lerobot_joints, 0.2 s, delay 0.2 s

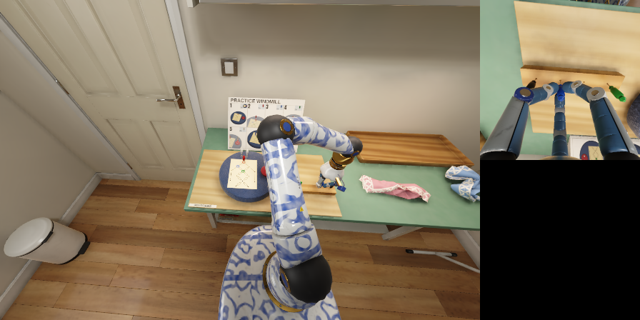R joints -18 57 -73 112 -117 -64 37, 419 -236 877, 0 -1 -100, 49 87 0, 8, tips 0 -11 146, 11 6 146, -11 6 146. Torso joints 520. Base. Head 0 50. Camera 17 151 1540, 64 0 -77, 0 -100 0
{"j1.pos": -18.3, "j2.pos": 57.3, "j3.pos": -72.9, "j4.pos": 111.8, "j5.pos": -116.8, "j6.pos": -64.0, "j7.pos": 37.1, "grip.pos": 6, "thumb_x.pos": 0.0, "thumb_y.pos": -10.8, "thumb_z.pos": 146.3, "index_x.pos": 11.1, "index_y.pos": 6.4, "index_z.pos": 146.0, "middle_x.pos": -11.1, "middle_y.pos": 6.0, "middle_z.pos": 146.4, "t1.pos": 519.9, "forward.pos": 0.0, "left.pos": 0.0, "turn_left.pos": 0.0, "pan.pos": -0.1, "tilt.pos": 50.3}

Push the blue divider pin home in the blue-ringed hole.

{"j1.pos": -18.9, "j2.pos": 56.1, "j3.pos": -74.6, "j4.pos": 111.1, "j5.pos": -118.7, "j6.pos": -65.6, "j7.pos": 38.2, "grip.pos": 0, "thumb_x.pos": 0.0, "thumb_y.pos": -5.9, "thumb_z.pos": 144.1, "index_x.pos": 5.2, "index_y.pos": 2.6, "index_z.pos": 142.7, "middle_x.pos": -4.3, "middle_y.pos": 2.9, "middle_z.pos": 143.0, "t1.pos": 519.9, "forward.pos": 0.1, "left.pos": 0.0, "turn_left.pos": 0.0, "pan.pos": -0.2, "tilt.pos": 50.3}
